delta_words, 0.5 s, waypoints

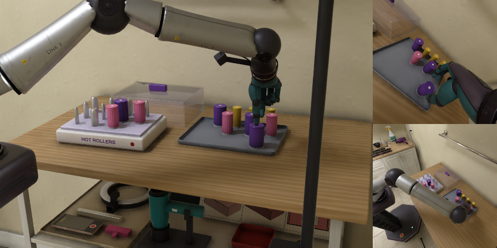R 179 399 1163, 0 100 0, 21 0 98, 48, tips 15 15 124, 24 78 125, 6 78 125, -10 40 66, -21 39 59. Base. Camera 488, -1 34 94, 100 2 0

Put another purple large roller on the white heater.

R right 1 down 33 near 4 close 1t499500500i500501500m500500500r500501499l500500500 B500500500
